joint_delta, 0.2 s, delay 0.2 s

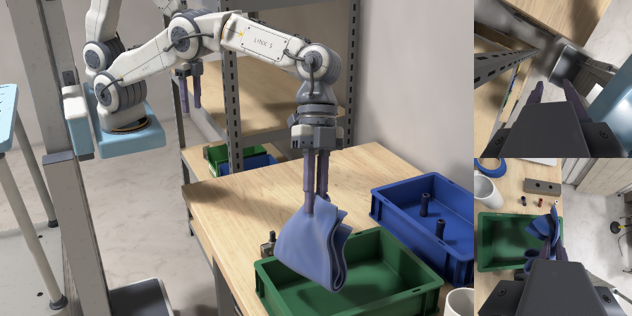R joints 59 54 48 -28 66 43, 519 -782 234, -25 -41 -88, -97 11 22, 10. L joints -50 13 125 5 42 -12, 484 -77 184, -5 -4 -100, -85 -53 6, 40. Torso joints 808. Camera 178 -1421 699, 27 85 -45, 94 -34 -6

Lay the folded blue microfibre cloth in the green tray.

R482600461494454539496
